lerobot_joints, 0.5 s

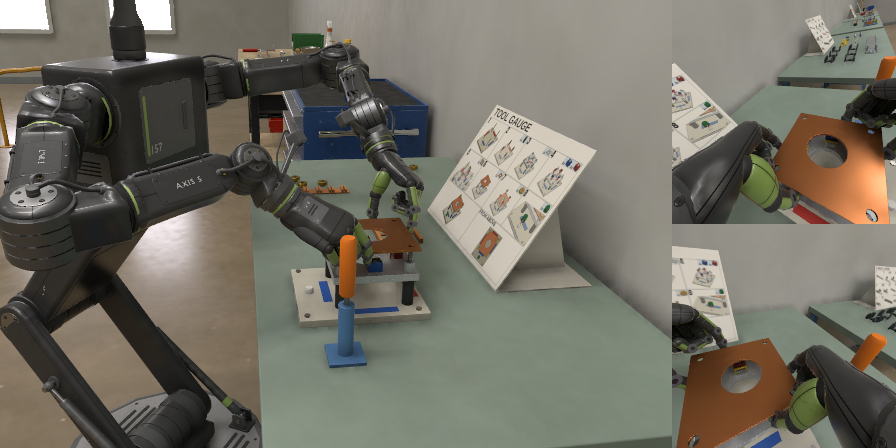R joints 71 52 -75 118 41 -61 97, 529 -122 108, 19 49 -85, 97 -25 7, 33, tips 12 13 125, 14 79 125, 7 44 73, -10 40 65, -21 39 59. L joints 100 32 -108 97 70 -36 73, 560 9 117, -4 -41 -91, -97 24 -7, 39, tips 12 -10 124, 13 -85 125, 6 -44 69, -10 -41 62, -21 -39 56. Torso joints 394. Base. Camera 822 -952 517, -33 87 -37, 93 36 2
{"right_j1.pos": 71.0, "right_j2.pos": 52.0, "right_j3.pos": -75.2, "right_j4.pos": 118.1, "right_j5.pos": 40.6, "right_j6.pos": -61.2, "right_j7.pos": 96.7, "right_grip.pos": 34, "right_thumb_x.pos": 11.9, "right_thumb_y.pos": 13.4, "right_thumb_z.pos": 124.5, "right_index_x.pos": 13.9, "right_index_y.pos": 79.0, "right_index_z.pos": 125.5, "right_middle_x.pos": 6.5, "right_middle_y.pos": 43.7, "right_middle_z.pos": 72.6, "right_ring_x.pos": -9.7, "right_ring_y.pos": 40.4, "right_ring_z.pos": 65.0, "right_little_x.pos": -21.5, "right_little_y.pos": 39.3, "right_little_z.pos": 58.9, "left_j1.pos": 100.1, "left_j2.pos": 32.3, "left_j3.pos": -107.5, "left_j4.pos": 96.7, "left_j5.pos": 69.5, "left_j6.pos": -35.6, "left_j7.pos": 72.5, "left_grip.pos": 41, "left_thumb_x.pos": 11.7, "left_thumb_y.pos": -10.2, "left_thumb_z.pos": 123.9, "left_index_x.pos": 13.3, "left_index_y.pos": -84.9, "left_index_z.pos": 125.0, "left_middle_x.pos": 6.2, "left_middle_y.pos": -43.5, "left_middle_z.pos": 69.4, "left_ring_x.pos": -9.6, "left_ring_y.pos": -40.9, "left_ring_z.pos": 61.6, "left_little_x.pos": -21.4, "left_little_y.pos": -39.4, "left_little_z.pos": 56.2, "t1.pos": 394.3, "forward.pos": 0.0, "left.pos": 0.0, "turn_left.pos": 0.0}

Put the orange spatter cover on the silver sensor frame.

{"right_j1.pos": 69.4, "right_j2.pos": 51.7, "right_j3.pos": -75.5, "right_j4.pos": 117.8, "right_j5.pos": 38.5, "right_j6.pos": -60.3, "right_j7.pos": 97.4, "right_grip.pos": 31, "right_thumb_x.pos": 15.6, "right_thumb_y.pos": 16.0, "right_thumb_z.pos": 124.7, "right_index_x.pos": 14.5, "right_index_y.pos": 77.3, "right_index_z.pos": 125.6, "right_middle_x.pos": 6.5, "right_middle_y.pos": 43.7, "right_middle_z.pos": 72.8, "right_ring_x.pos": -9.8, "right_ring_y.pos": 40.4, "right_ring_z.pos": 64.2, "right_little_x.pos": -21.3, "right_little_y.pos": 39.3, "right_little_z.pos": 59.0, "left_j1.pos": 98.6, "left_j2.pos": 32.0, "left_j3.pos": -107.5, "left_j4.pos": 96.7, "left_j5.pos": 67.1, "left_j6.pos": -34.8, "left_j7.pos": 73.7, "left_grip.pos": 25, "left_thumb_x.pos": 14.0, "left_thumb_y.pos": -13.9, "left_thumb_z.pos": 124.0, "left_index_x.pos": 15.1, "left_index_y.pos": -79.9, "left_index_z.pos": 125.2, "left_middle_x.pos": 6.2, "left_middle_y.pos": -43.5, "left_middle_z.pos": 69.3, "left_ring_x.pos": -9.5, "left_ring_y.pos": -40.6, "left_ring_z.pos": 62.1, "left_little_x.pos": -21.2, "left_little_y.pos": -39.4, "left_little_z.pos": 56.2, "t1.pos": 394.4, "forward.pos": 0.0, "left.pos": 0.0, "turn_left.pos": 0.0}
